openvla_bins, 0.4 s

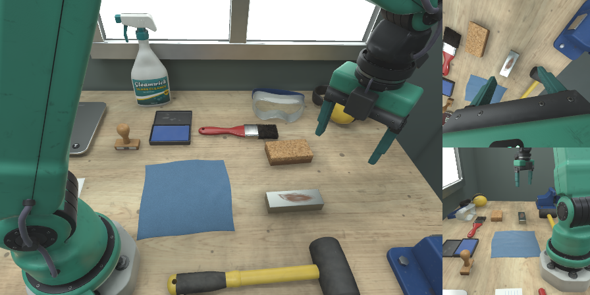R 215 -11 463, -3 71 70, 72 50 -48, 87. Camera 514, 3 -71 -70

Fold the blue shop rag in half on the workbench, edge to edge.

78 152 131 127 160 159 66
